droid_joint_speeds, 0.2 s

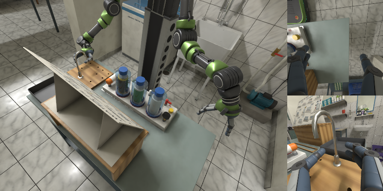R joints 21 6 45 86 -95 -39, 523 -148 116, 81 59 -1, 59 -81 0, 50, tips 0 -34 146, 12 33 147, -12 33 147. L joints 57 22 81 -18 -67 -151, 375 724 208, 0 -1 -100, 11 99 -1, 126, tips 0 75 145, 12 -73 147, -12 -73 147. Torso joints 786. Base. Camera 888 656 750, -54 -36 -76, -66 74 12

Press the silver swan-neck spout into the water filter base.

[-0.02, 0.02, -0.02, 0.01, 0.01, 0.00, 0.61, 0.000, 0.000, 0.000, 0.000, 0.000, 0.000, 0.000, -0.008, 0.004, 0.00, 0.00, 0.00, 0.00, 0.00, 0.00, 0.00, 0.000, 0.000, 0.000, 0.000, 0.000, 0.000, 0.000, 0.000, 0.000, 0.000, 0.000, 0.000, 0.00]
